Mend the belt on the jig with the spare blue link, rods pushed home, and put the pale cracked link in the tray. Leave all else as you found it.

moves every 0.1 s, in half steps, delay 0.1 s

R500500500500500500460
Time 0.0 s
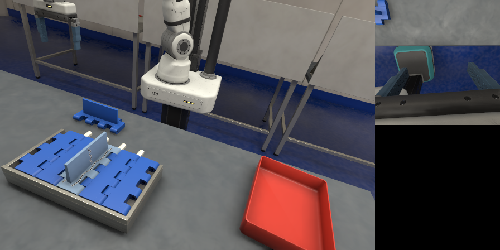C533 R408560437500600499403500524110e480460480

R510502489500500500460
R523506471498500501460
R543512450496502501460
R557518433494502502460
R567520423492502502460
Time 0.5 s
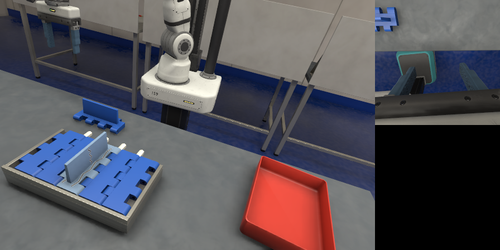C533 R415562429499600498403500525076e482459479

R569522418492502502460
R571522415492502502466
R573522415492502502500
R573522415492502500500
R571522415492502500500
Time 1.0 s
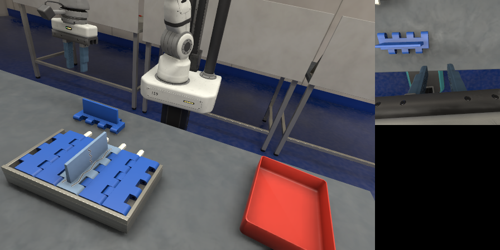C533 R434568407497600492404499527031e486459473

R571522415492502502500
R571522415492502502500
R573522415492502500500
R570524413492502500500
R569526416492502502500
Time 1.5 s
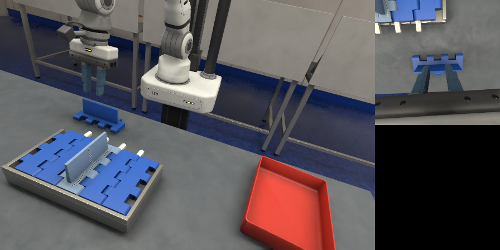C533 R453574385495599486404500529029e488462464

R566526421492502502500
R555522432492502502500
R542518448
R527512468
R511504487498500499500
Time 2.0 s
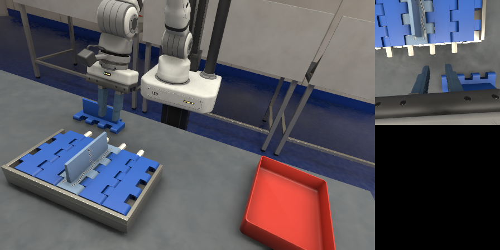C533 R468580368493598481405499530029e491466451

hold
hold
R499502498500500500496
R497516490500502500500
R495530483
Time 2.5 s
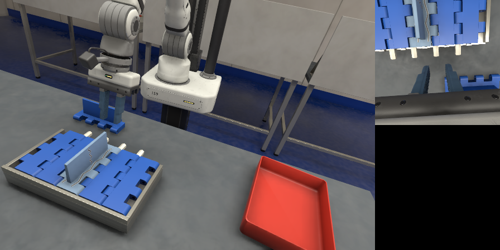C533 R468581367494598480405500531028e492466450

R494540477500502500500
R494542477500502500500
R495538481
R496530486
R498516494
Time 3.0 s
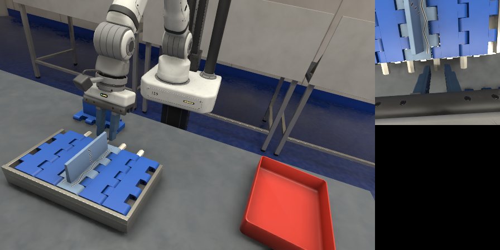C533 R467591361494598481405500532025e489472441

hold
R501500502
R500500500500500500476
R500500500
hold
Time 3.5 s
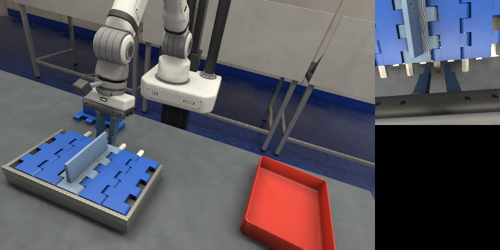C533 R467593361494598480405500532019e489473440

hold
R501500502
R506500515
R510498530
R518498551
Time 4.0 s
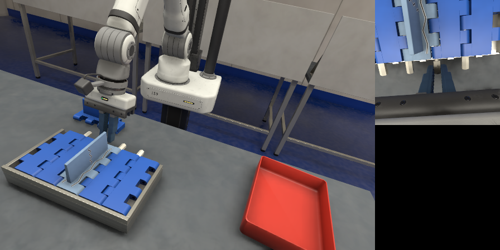C533 R468593363493598480405500532012e489472440

R523498566
R529500579
R531500587
R531500589
R529500586
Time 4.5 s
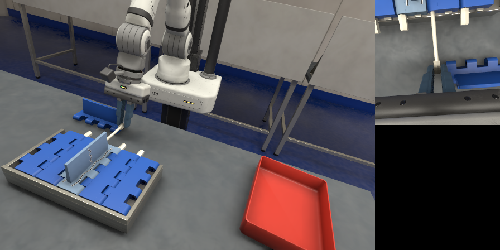C533 R474592382493598480405500532012e493465452

R526500576
R523502564
R515510543
R509520527
R505528511502500499500
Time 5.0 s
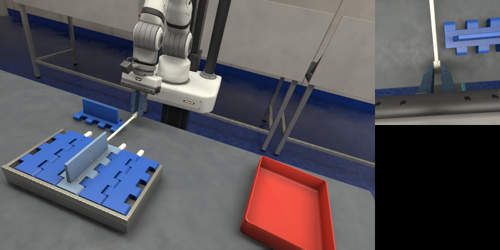C533 R480594399493598480405500532012e496461463

R503530503504500499500
R500526500
R498516499500500500514
R498508501500500500513
hold
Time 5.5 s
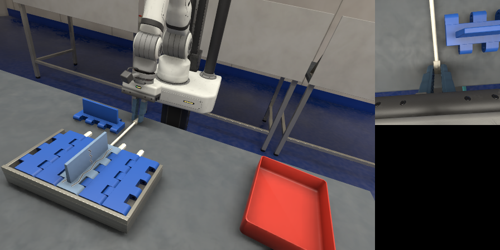C533 R480600399494598482405500532012e495463458

hold
hold
hold
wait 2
R497482488
R493468473
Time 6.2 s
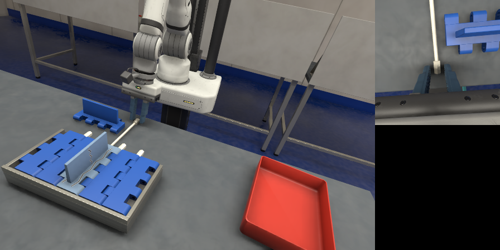C533 R480600399494598482405500532025e495463457

R492462446
R495466425
R500472405498500501500
R502476398
R504480398498500501500
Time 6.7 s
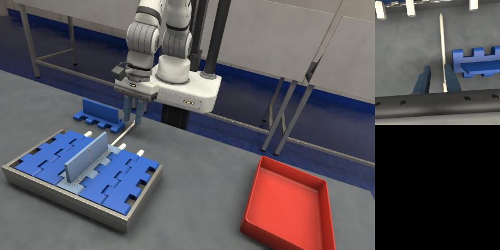C533 R479591381494598481405500532025e495464455

R504482404
R502486421498500501500
R501490442
R500494469
hold
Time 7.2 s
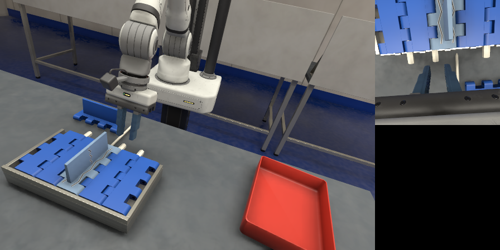C533 R480587360493598481405500532025e495470443

hold
hold
R497510490
R495520483
R495526483
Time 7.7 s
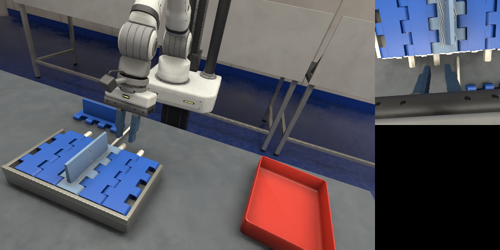C533 R480589359493598480405500532025e495471442

R497524488
R499514496
hold
hold
R501500502498500501475
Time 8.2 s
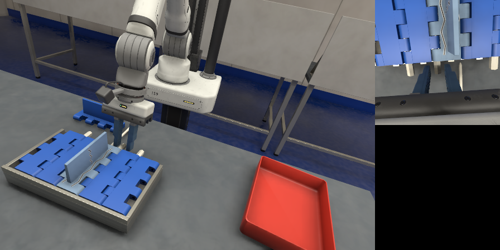C533 R479593357493598481405500532025e494473437

R500500500
hold
hold
hold
hold
R502500508
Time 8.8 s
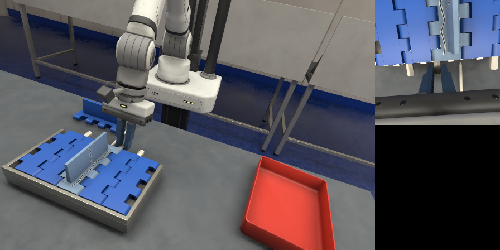C533 R479593357493598480405500532012e494473438

R507498521
R515498542
R520500561
R526500574
R530500583
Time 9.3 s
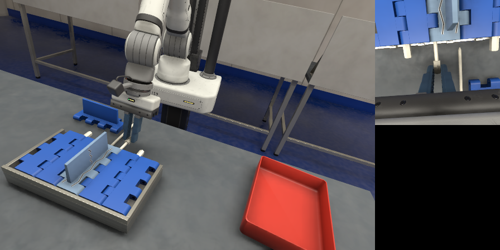C533 R482593367493598480405500532012e496470443

R531500589
R530500589
R528500582
R524500570
R520504555
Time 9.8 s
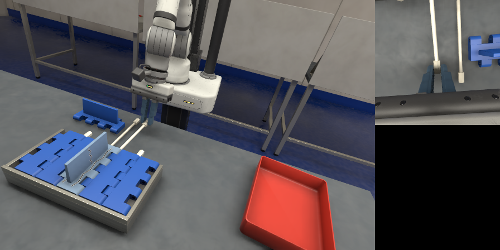C533 R490593389493598479405500532012e500463457

R513514536
R506524517502500499500
R502532506504500499500
R501530502504500499500
R500522500
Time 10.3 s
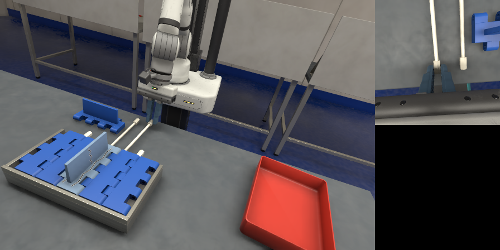C533 R492598395493598481405500532012e501462458

R500512500500500500515
R500504500500500500513
hold
hold
hold
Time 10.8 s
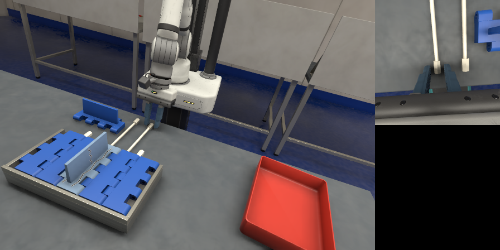C533 R492600395494598482405500532025e500463455

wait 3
R496484493502500499500
R491466480504500499505
R482452463504500499500
R474446447505500497500
R462444435507500496500
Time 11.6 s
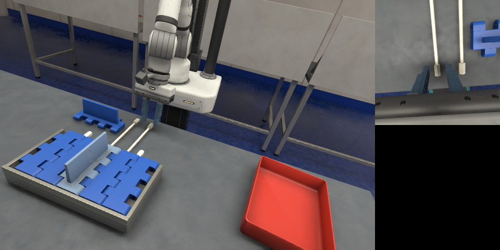C533 R491594391494598483405500532030e500463457

R456448427508500498500
R453450423508500498500
R455454421508500498500
R455460417508502498500
R458470412508502498500
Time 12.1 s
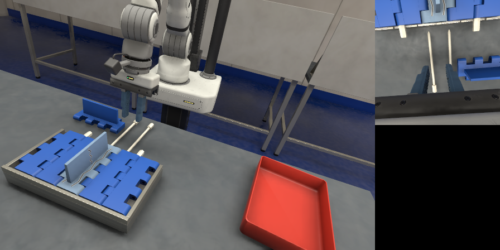C533 R480580372497600491405500532030e495466451

R460478409506500498500
R461486407506500498500
R466492410506500498500
R470496415506500498500
R476498432504500499500
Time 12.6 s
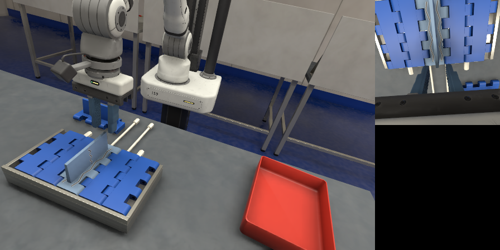C533 R470575348499600497405500533030e489478433

R483498451502500499500
R491498473
hold
hold
hold
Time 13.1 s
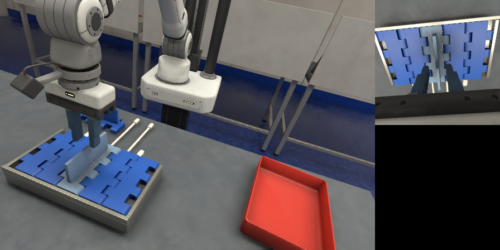C533 R466575337500600500405500532030e487486423

R502518499500500500492
R504536499
R502546501
R501540502
R501524502
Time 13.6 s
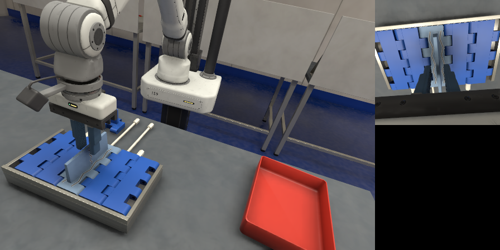C533 R466581337500600500405500532022e486488422

hold
R500500500
R500498500500500500478
hold
R500500500
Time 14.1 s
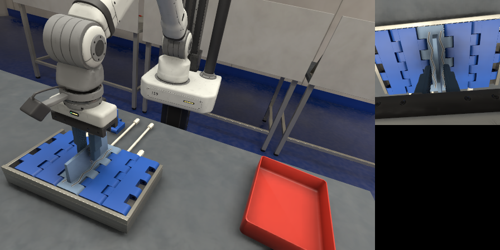C533 R466584337500600500405500532017e486489421

hold
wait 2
R500498500
R500486500
R500470500
R500456500
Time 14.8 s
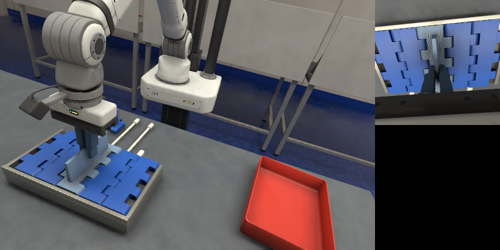C533 R466582337500600500405500532007e486489421

R504448501
R526446497500502500500
R557450496500506500500
R585470494500510500500
R601488492500510500500
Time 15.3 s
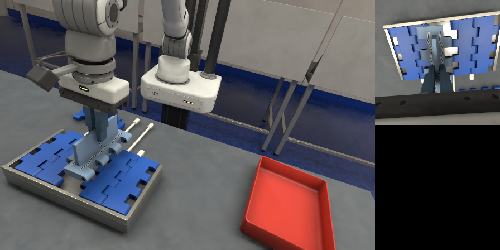C533 R474570336500600500406500535007e490485424

R607500491500510500500
R607500491499512498500
R607498491499512498500
R607498491500512500500
R607500491500512500500
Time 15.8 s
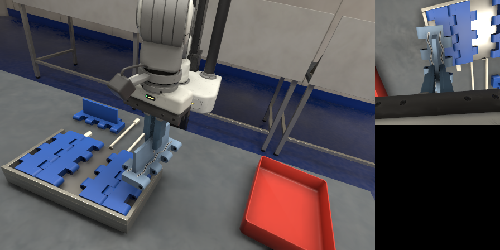C533 R503569334500600500411500545007e502484424

R608500493500510500500
R608498493499510498500
R607498491499512498500
R607498491500512500500
R607500491500510500500
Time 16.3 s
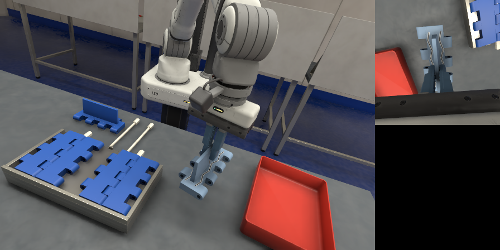C533 R531570332500600500416500554007e515487422

R607498491500510500500
R607500491500512500500
R607502491498512499500
R605504491498510499500
R599514491500506500500
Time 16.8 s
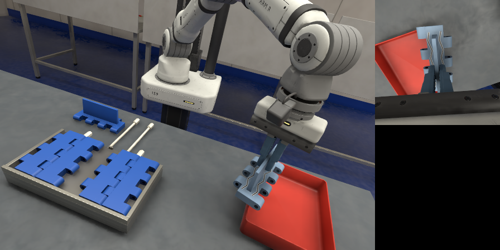C533 R560570330500600500422500562007e528495418

R589526491500504500500
R571530494
R549524498
R524512498
R508504498
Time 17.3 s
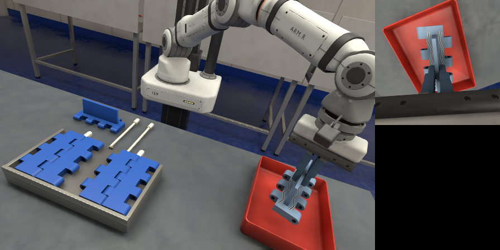C533 R579576329500600500424500564007e540508413

hold
hold
hold
hold
R506508509
R514520513501500502500
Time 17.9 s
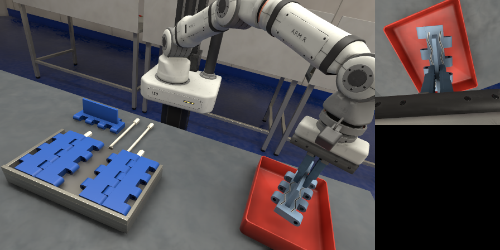C533 R579577328500600500424500564007e540509413

R513536511
R505546505
R501548502
R500538500
R500526500
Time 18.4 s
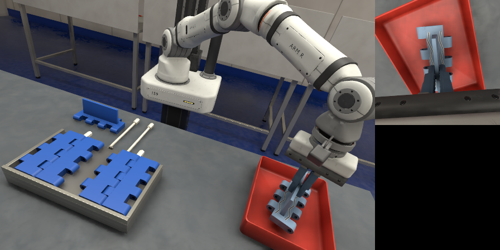C533 R581587330499600500424499564007e542510413

R500516500500500500523
hold
hold
hold
hold
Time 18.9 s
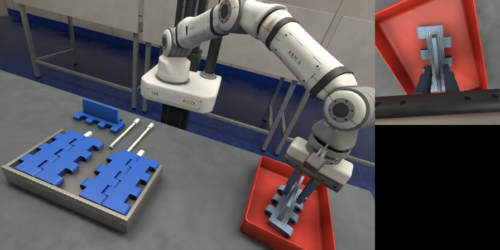C533 R581590330499600500424499564025e542512412

hold
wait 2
R500478500
R497458503500502500505
R480444511500506500500
R459448523500510500500
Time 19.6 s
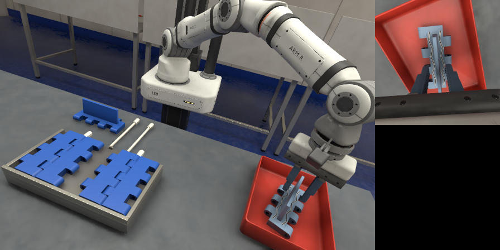C533 R581586330499600500424499565030e542510413

R431466535500518500500
R409486547500524500500
R400498553500526500500
R400500553500526500500
R402500551500526500500
